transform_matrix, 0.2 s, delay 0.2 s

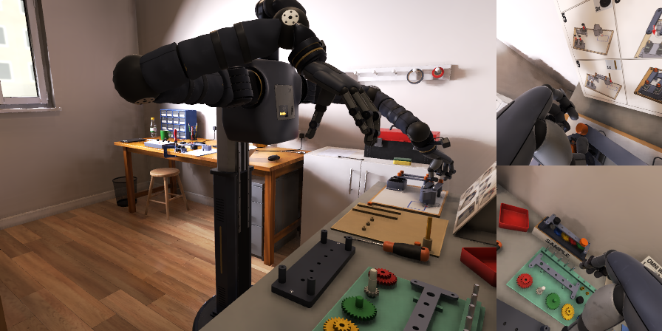R 448 -377 314, 0 0 -100, 100 0 0, 96, tips 15 -12 123, 21 106 124, 4 106 125, -13 107 122, -28 104 102. L 576 384 68, 3 3 -100, -64 -77 -4, 15, tips 18 -25 106, 17 -68 108, 6 -44 73, -10 -41 63, -22 -40 56. Base. Camera 646 -942 388, -57 79 -22, 81 59 0
right matrix: 0.000 1.000 -0.001 0.448 1.000 0.000 0.001 -0.377 0.001 -0.001 -1.000 0.314; gripper: 0.096; thumb: 0.015 -0.012 0.123; index: 0.021 0.106 0.124; middle: 0.004 0.106 0.125; ring: -0.013 0.107 0.122; little: -0.028 0.104 0.102
left matrix: 0.768 -0.641 0.025 0.576 -0.641 -0.767 0.030 0.384 0.000 -0.039 -0.999 0.068; gripper: 0.015; thumb: 0.018 -0.025 0.106; index: 0.017 -0.068 0.108; middle: 0.006 -0.044 0.073; ring: -0.010 -0.041 0.063; little: -0.022 -0.040 0.056
base: 0.000 0.000 0.000

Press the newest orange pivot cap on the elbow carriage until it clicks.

right matrix: 0.000 1.000 -0.001 0.448 1.000 0.000 0.001 -0.376 0.001 -0.001 -1.000 0.314
left matrix: 0.768 -0.640 0.025 0.580 -0.641 -0.767 0.030 0.390 0.000 -0.039 -0.999 0.081; thumb: 0.017 -0.025 0.106; index: 0.017 -0.069 0.108; middle: 0.006 -0.043 0.075; ring: -0.010 -0.041 0.066; little: -0.022 -0.040 0.059
